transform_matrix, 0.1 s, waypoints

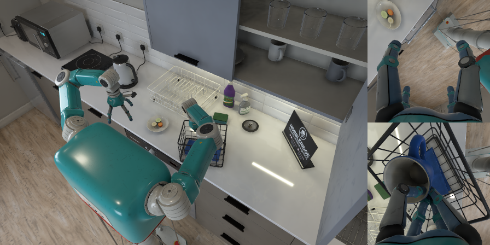R 536 -15 188, 15 -18 -97, -59 77 -23, 8, tips 0 -15 118, 6 0 128, 0 7 128, 0 0 125. L 271 277 396, 0 0 -100, 0 -100 0, 126, tips 0 73 123, 73 0 123, 0 -73 123, -73 0 123. Camera -227 -597 1326, 50 46 -74, 62 -78 -6
right matrix: -0.791 -0.594 0.145 0.536 -0.612 0.770 -0.180 -0.015 -0.005 -0.231 -0.973 0.188; gripper: 0.008; thumb: 0.000 -0.015 0.118; index: 0.006 0.000 0.128; middle: 0.000 0.007 0.128; ring: 0.000 0.000 0.125
left matrix: 1.000 0.000 -0.001 0.271 0.000 -1.000 0.000 0.277 -0.001 0.000 -1.000 0.396; gripper: 0.126; thumb: 0.000 0.073 0.123; index: 0.073 0.000 0.123; middle: 0.000 -0.073 0.123; ring: -0.073 0.000 0.123

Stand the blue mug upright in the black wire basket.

right matrix: -0.782 -0.603 0.157 0.536 -0.623 0.760 -0.186 -0.016 -0.007 -0.243 -0.970 0.122; gripper: 0.000; thumb: 0.000 -0.004 0.111; index: -0.041 0.000 0.087; middle: 0.000 -0.041 0.086; ring: 0.040 0.000 0.088
left matrix: 1.000 0.000 0.000 0.271 0.000 -1.000 0.000 0.278 0.000 0.000 -1.000 0.396
